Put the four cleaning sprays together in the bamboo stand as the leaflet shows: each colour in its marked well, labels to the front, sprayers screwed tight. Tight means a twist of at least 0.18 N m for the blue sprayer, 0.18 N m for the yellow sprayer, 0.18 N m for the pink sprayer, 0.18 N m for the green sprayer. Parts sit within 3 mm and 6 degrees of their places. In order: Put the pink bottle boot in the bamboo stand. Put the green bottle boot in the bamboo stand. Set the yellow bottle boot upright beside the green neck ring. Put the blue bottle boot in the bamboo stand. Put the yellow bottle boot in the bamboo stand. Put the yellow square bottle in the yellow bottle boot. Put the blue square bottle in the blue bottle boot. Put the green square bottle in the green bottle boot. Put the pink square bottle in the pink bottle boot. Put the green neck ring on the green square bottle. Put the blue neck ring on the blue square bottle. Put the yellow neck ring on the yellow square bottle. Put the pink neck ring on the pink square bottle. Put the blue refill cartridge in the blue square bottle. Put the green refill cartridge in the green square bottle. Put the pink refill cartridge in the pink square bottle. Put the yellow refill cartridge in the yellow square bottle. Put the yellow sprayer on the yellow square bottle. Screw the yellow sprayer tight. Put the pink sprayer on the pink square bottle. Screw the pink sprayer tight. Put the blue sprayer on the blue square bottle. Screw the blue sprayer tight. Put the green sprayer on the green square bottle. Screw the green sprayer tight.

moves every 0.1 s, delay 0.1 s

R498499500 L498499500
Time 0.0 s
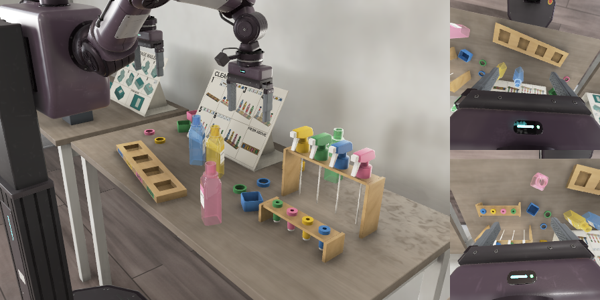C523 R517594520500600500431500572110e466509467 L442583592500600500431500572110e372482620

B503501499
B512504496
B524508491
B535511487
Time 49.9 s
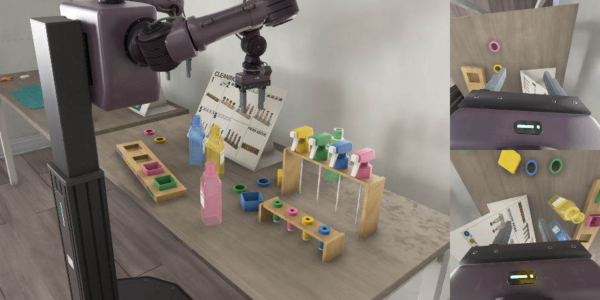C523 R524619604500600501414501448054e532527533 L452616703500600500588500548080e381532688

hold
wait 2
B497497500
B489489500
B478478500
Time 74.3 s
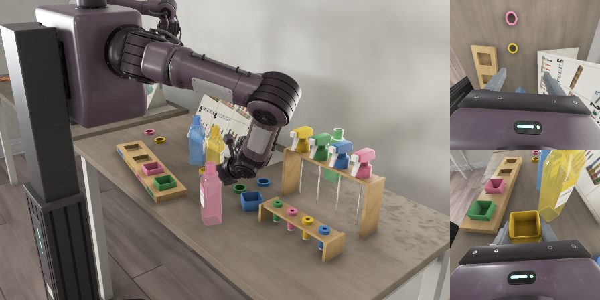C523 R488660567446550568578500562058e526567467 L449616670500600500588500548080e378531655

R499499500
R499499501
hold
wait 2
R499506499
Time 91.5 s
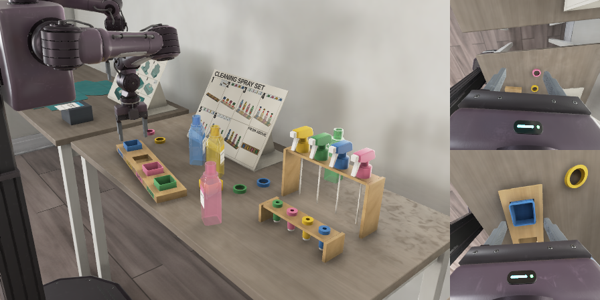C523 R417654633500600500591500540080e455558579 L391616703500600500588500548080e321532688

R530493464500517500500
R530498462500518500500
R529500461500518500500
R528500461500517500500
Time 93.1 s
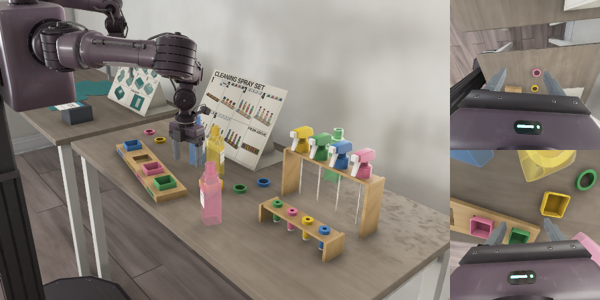C523 R474652571500600500578500437080e472553505 L392616703500600500588500548080e321532688

R539509480500516500500
R529513486500512500500
R517515493500507500500
R507511497
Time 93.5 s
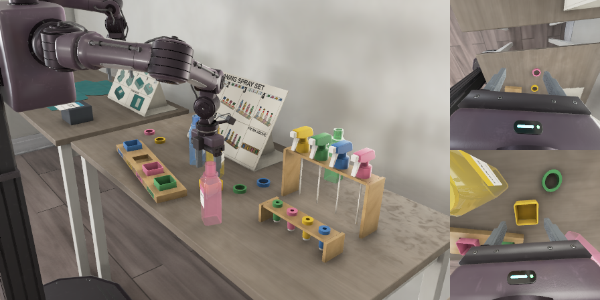C523 R489657564500600500563500422080e470554500 L392616703500600500588500548080e321532688

R500506499
R498502500500500499500
R499500500
hold
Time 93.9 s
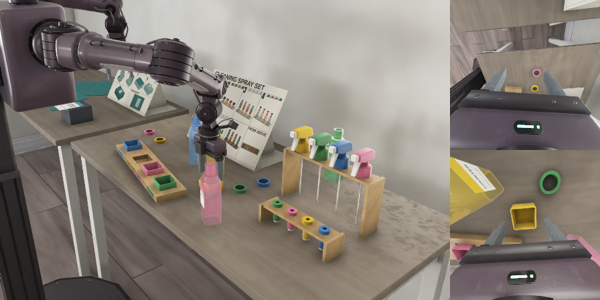C523 R490659564500600500562500422080e471556501 L392616703500600500588500548080e321532688

hold
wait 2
R498499500
hold
hold
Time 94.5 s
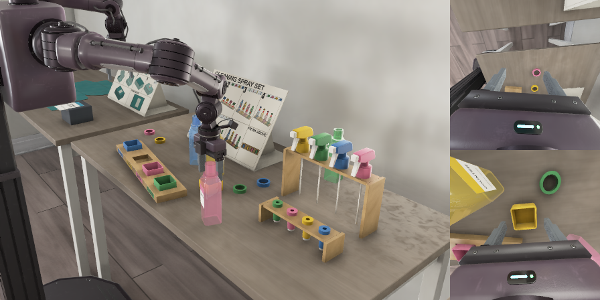C523 R490659564500600500562500422080e471556501 L392616703500600500588500548080e321532688

hold
R500506501
R500513503
R499515502
R499513500
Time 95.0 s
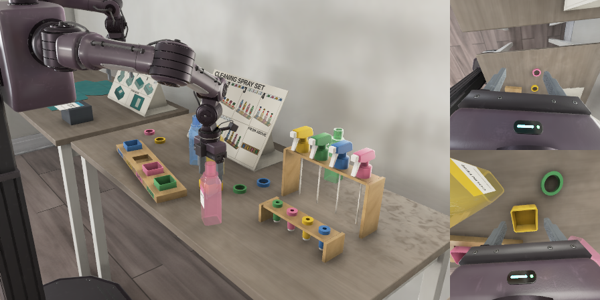C523 R490663565500600500562500422080e471558503 L392616703500600500588500548080e321532688

R499509499
R499505499
hold
hold
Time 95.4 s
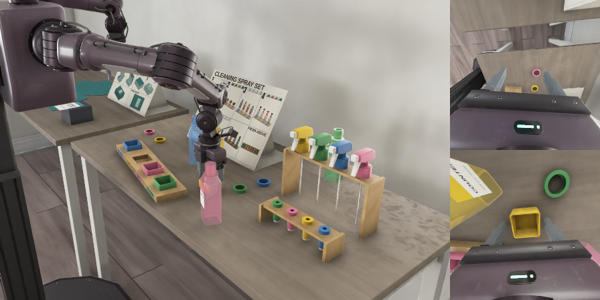C523 R490667565500600500562500422080e472559504 L392616703500600500588500548080e321532688

hold
R500499500500500500474
hold
hold
R499500499
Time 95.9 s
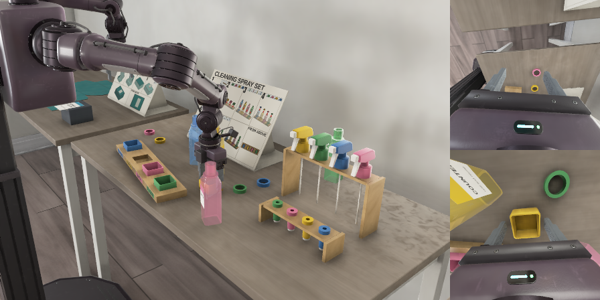C523 R490667565500600500562500422075e472559504 L392616703500600500588500548080e321532688

hold
R499500499500500500494
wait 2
R499492499e500494499
R499477499e499489495
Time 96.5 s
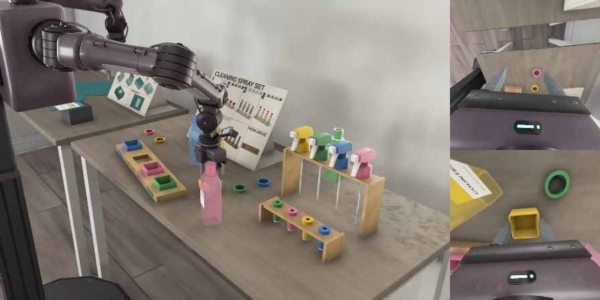C523 R490667565500600500562500422057e472559504 L392616703500600500588500548080e321532688

R493468500e498487492
R481467502500501500500
R468474506500502500500
R457486512500503500500
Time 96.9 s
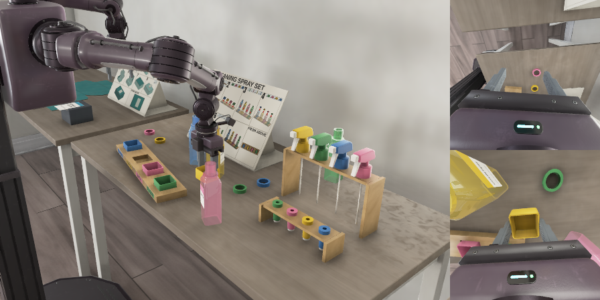C523 R486655565500600500562500421057e470554500 L392616703500600500588500548080e321532688

R453494518500503500500
R454498524500503501500
R456500529500504501500
R459501533500504500500e511503544
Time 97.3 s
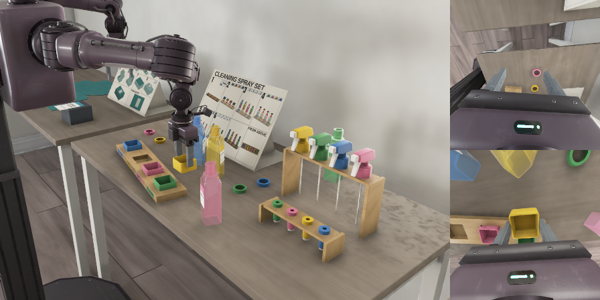C523 R464651574500600500557500418057e473555509 L392616703500600500588500548080e321532688

R461501536500503500500
R463500538500503500500
R464500539501503500500e501501555
R465500538501503500500e496495558
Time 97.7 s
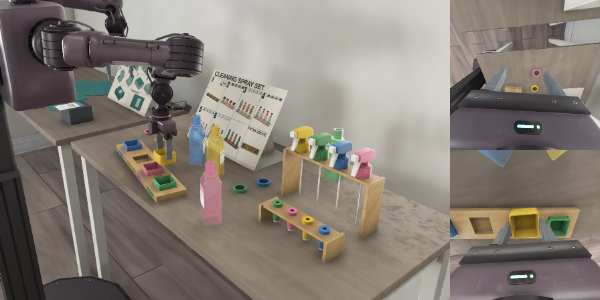C523 R447652591500600500553500415057e476556532 L392616703500600500588500548080e321532688

R465502537500503500500e492500556
R464505536500504501500
R469509529501503501500
R479513518501502500500
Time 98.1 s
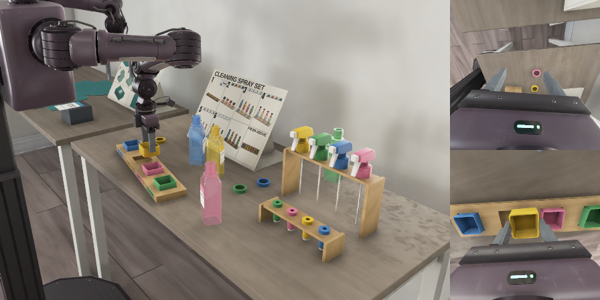C523 R431654608500600500548500412057e471559554 L392616703500600500588500548080e321532688

R488512509
R495508502
R499504499
hold
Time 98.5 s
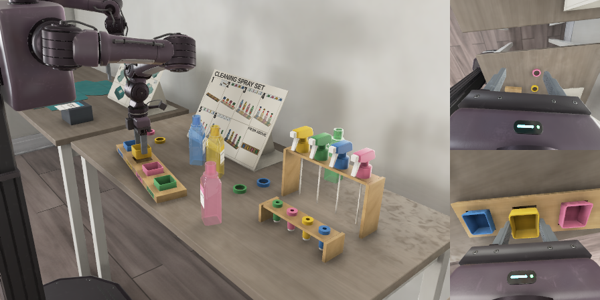C523 R427658612500600500547500412057e469562558 L392616703500600500588500548080e321532688

R500500499
hold
hold
hold
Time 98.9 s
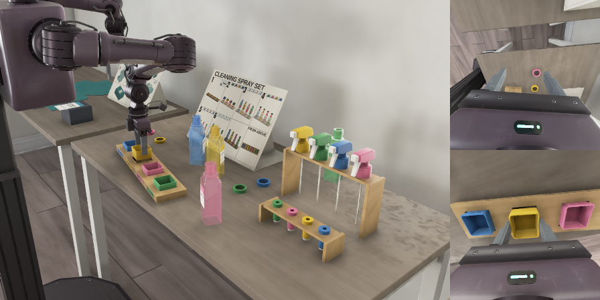C523 R427659612500600500547500412057e469562558 L392616703500600500588500548080e321532688

hold
R500499497
hold
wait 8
R500501499
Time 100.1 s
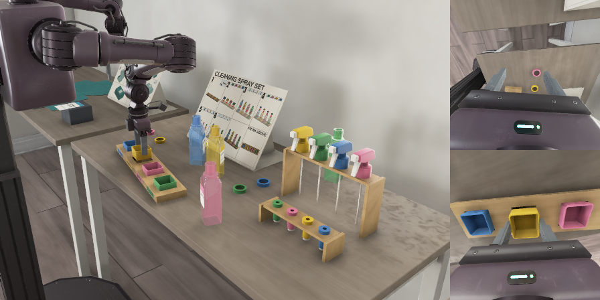C523 R427659612500600500547500412057e469562558 L392616703500600500588500548080e321532688

R500503499
R500506499
R500508499
R500508499
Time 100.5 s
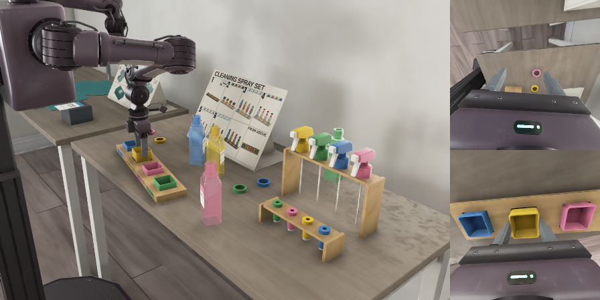C523 R427661612500600500547500412057e469563558 L392616703500600500588500548080e321532688

R500508499
R500507499
R500504498
R500501499
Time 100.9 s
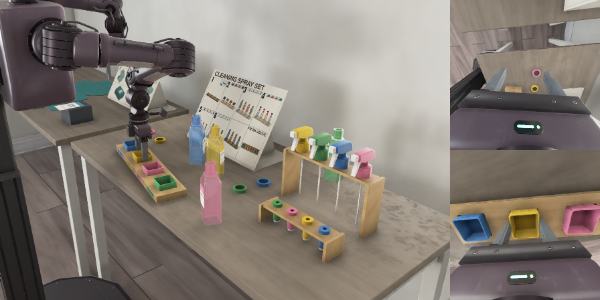C523 R427665612500600500547500412057e468565558 L392616703500600500588500548080e321532688

R500500499
hold
hold
R499500499500500500523
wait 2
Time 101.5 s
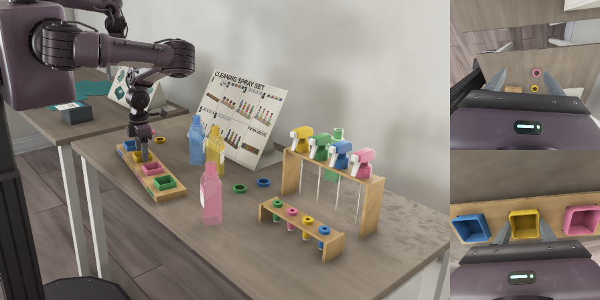C523 R427665612500600500547500412057e468565559 L392616703500600500588500548080e321532688

hold
hold
hold
hold
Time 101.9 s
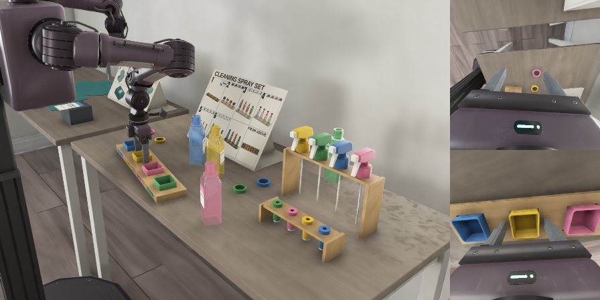C523 R427665612500600500547500412080e468565559 L392616703500600500588500548080e321532688

R500499498
R500492498
R501479499
R507468497500498500500e506478494
R517463493500494500500e509463488
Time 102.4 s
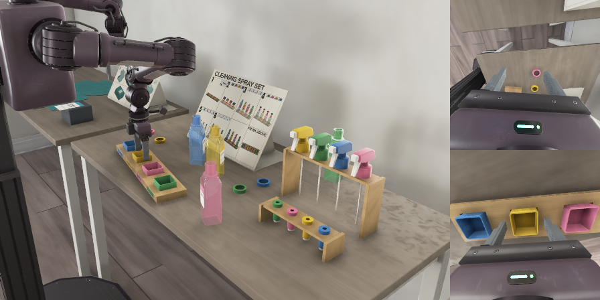C523 R427659612500600500548500412080e470560557 L392616703500600500588500548080e321532688

R525462490500492500500e509462481
R528462488500491500500e507467477
R530463488500490500500e505463475
R531464488500490500500e502465475
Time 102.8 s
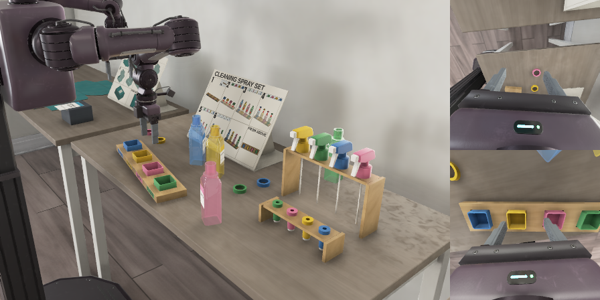C523 R439642608500600501558500419080e473543547 L392616703500600500588500548080e321532688

R533466488499490500500e499464476 L499499499
R536470486499489500500e497470476
R539475486500487500500
R541481485500487500500
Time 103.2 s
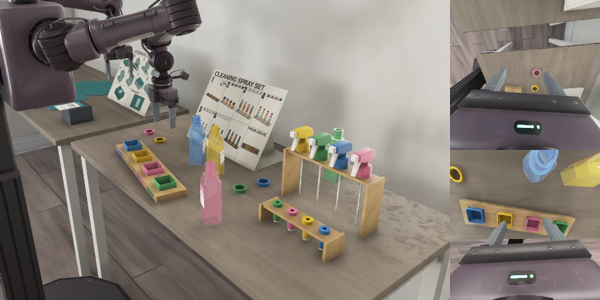C523 R454628603500600500571500430080e473531534 L392616703500600500588500548080e321532688

R543487484500486500500
R545493483500485500500
R546497483500485499500
R546499483500486499500e499498491
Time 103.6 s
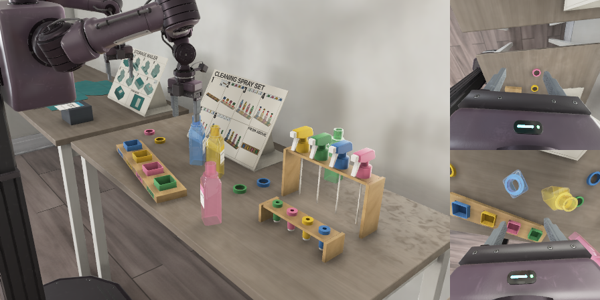C523 R474623596499600500585501447080e472529525 L392616703500600500588500548080e321532688

R541499485500487500500e500500494
R532499488500489499500e501504497
R521500491500492499500e501503500
R511500494500496500500
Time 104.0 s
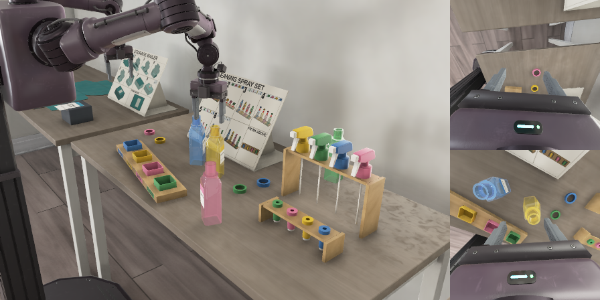C523 R491623590500600500593500464080e472530522 L392616703500600500588500548080e321532688

R504499497
R501500499
hold
hold
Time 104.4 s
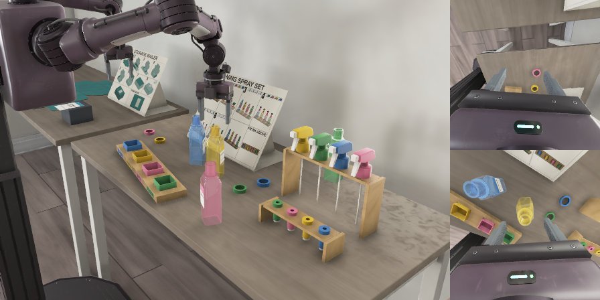C523 R493623590500600500594501466080e472530522 L392616703500600500588500548080e321532688

R499499499
hold
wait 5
R499506499500501499503
R499515499500502499500
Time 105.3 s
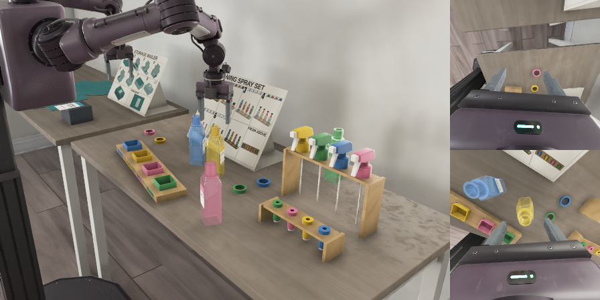C523 R493623590500600500594500466080e472530522 L392616703500600500588500548080e321532688

R500527499
R500535499500500500496
R500539498
R500537499
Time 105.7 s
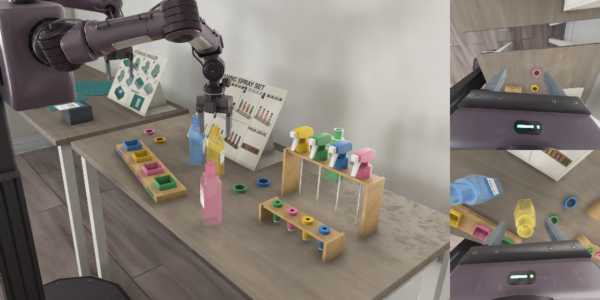C523 R493639590500600500593500464083e474537525 L392616703500600500588500548080e321532688

R499524499500500500505
R499510499500500500514
R499502499
hold
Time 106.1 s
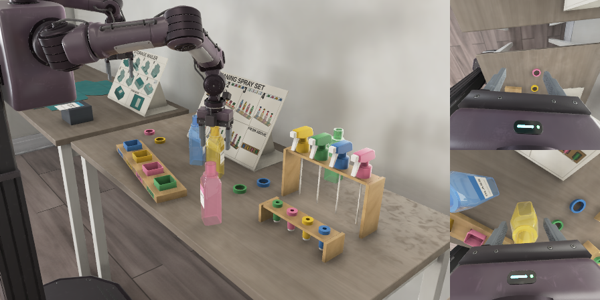C523 R493646590500600499593500464078e475540527 L392616703500600500588500548080e321532688

hold
R500499499501500500497
hold
hold
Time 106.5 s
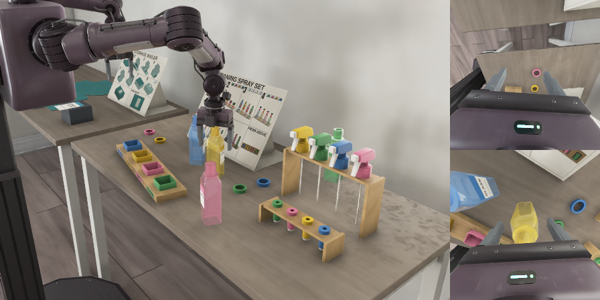C523 R493646590500600500593500464093e475540526 L392616703500600500588500548080e321532688

hold
hold
hold
R499499499500500500465
hold
